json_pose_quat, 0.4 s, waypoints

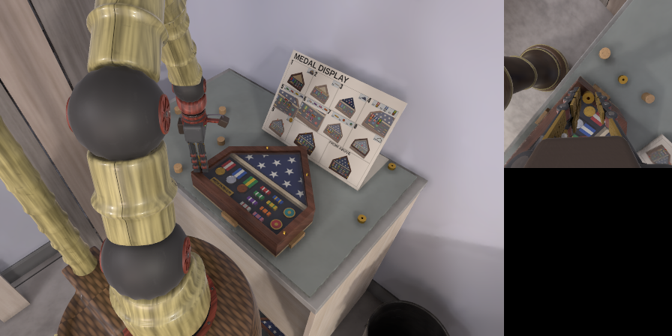R 404 322 107, 0 0 -100, 77 64 0, 31. Base. Camera -62 -291 909, 51 44 -74, 65 -76 0
{"arm": {"position": [0.404, 0.322, 0.107], "rotation": [0.001, 0.424, 0.906, 0.000], "gripper": 0.031}, "base": [0.000, 0.000, 0.000]}

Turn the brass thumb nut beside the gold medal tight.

{"arm": {"rotation": [0.002, -0.069, 0.998, 0.000]}}
